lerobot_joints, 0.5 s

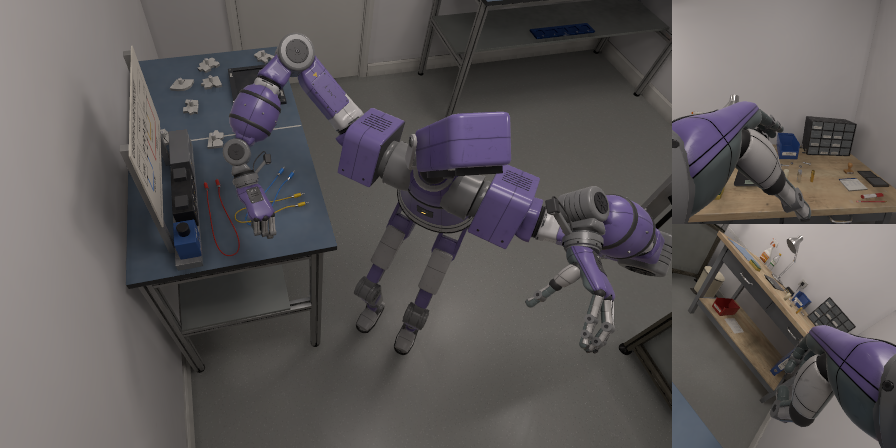R joints 44 131 -37 120 8 41 70, 389 -327 166, 25 14 -96, 44 86 25, 11, tips 17 29 106, 17 65 108, 7 43 74, -10 40 66. L joints 50 98 39 133 70 -89 101, 416 342 454, 77 -17 -61, -50 -76 -41, 96, tips 15 12 123, 21 -106 124, 4 -106 125, -13 -107 122. Torso joints 370. Base. Camera 899 147 1172, -52 -27 -81, -51 86 4
{"right_j1.pos": 43.9, "right_j2.pos": 130.8, "right_j3.pos": -36.7, "right_j4.pos": 120.2, "right_j5.pos": 8.1, "right_j6.pos": 41.2, "right_j7.pos": 69.7, "right_grip.pos": 11, "right_thumb_x.pos": 17.1, "right_thumb_y.pos": 28.6, "right_thumb_z.pos": 106.1, "right_index_x.pos": 17.4, "right_index_y.pos": 65.0, "right_index_z.pos": 108.0, "right_middle_x.pos": 6.5, "right_middle_y.pos": 43.4, "right_middle_z.pos": 74.3, "right_ring_x.pos": -10.0, "right_ring_y.pos": 40.2, "right_ring_z.pos": 66.0, "left_j1.pos": 49.5, "left_j2.pos": 98.5, "left_j3.pos": 39.3, "left_j4.pos": 132.8, "left_j5.pos": 69.6, "left_j6.pos": -89.0, "left_j7.pos": 100.9, "left_grip.pos": 100, "left_thumb_x.pos": 15.0, "left_thumb_y.pos": 12.0, "left_thumb_z.pos": 123.1, "left_index_x.pos": 21.1, "left_index_y.pos": -105.6, "left_index_z.pos": 124.2, "left_middle_x.pos": 4.0, "left_middle_y.pos": -106.2, "left_middle_z.pos": 125.3, "left_ring_x.pos": -12.6, "left_ring_y.pos": -106.9, "left_ring_z.pos": 121.5, "t1.pos": 370.0, "forward.pos": 0.0, "left.pos": 0.0, "turn_left.pos": 0.0}

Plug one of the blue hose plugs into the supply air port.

{"right_j1.pos": 47.0, "right_j2.pos": 136.8, "right_j3.pos": -58.3, "right_j4.pos": 118.6, "right_j5.pos": -19.4, "right_j6.pos": 69.3, "right_j7.pos": 60.7, "right_grip.pos": 11, "right_thumb_x.pos": 17.1, "right_thumb_y.pos": 28.5, "right_thumb_z.pos": 106.2, "right_index_x.pos": 17.2, "right_index_y.pos": 65.1, "right_index_z.pos": 108.0, "right_middle_x.pos": 5.7, "right_middle_y.pos": 43.4, "right_middle_z.pos": 73.9, "right_ring_x.pos": -9.9, "right_ring_y.pos": 40.1, "right_ring_z.pos": 65.5, "left_j1.pos": 49.5, "left_j2.pos": 98.5, "left_j3.pos": 39.3, "left_j4.pos": 132.8, "left_j5.pos": 69.5, "left_j6.pos": -89.0, "left_j7.pos": 101.0, "left_grip.pos": 100, "left_thumb_x.pos": 15.0, "left_thumb_y.pos": 12.0, "left_thumb_z.pos": 123.1, "left_index_x.pos": 21.1, "left_index_y.pos": -105.6, "left_index_z.pos": 124.2, "left_middle_x.pos": 4.0, "left_middle_y.pos": -106.2, "left_middle_z.pos": 125.3, "left_ring_x.pos": -12.6, "left_ring_y.pos": -106.9, "left_ring_z.pos": 121.5, "t1.pos": 370.3, "forward.pos": -0.1, "left.pos": -0.2, "turn_left.pos": 0.0}
